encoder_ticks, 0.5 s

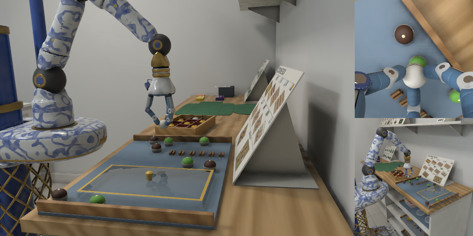R joints 5 21 6 114 -3 45 -15, 472 1 95, 1 0 -100, 95 31 0, 26, tips 0 -20 146, 19 11 146, -18 10 146. Torso joints 505. Base. Camera 729 -1019 307, -20 96 -19, 98 19 -4
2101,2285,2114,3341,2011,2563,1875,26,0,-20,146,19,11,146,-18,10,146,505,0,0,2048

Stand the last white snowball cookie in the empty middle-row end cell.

1965,2320,2140,3292,1997,2580,2043,11,0,-15,144,11,8,143,-12,7,143,505,0,0,2048
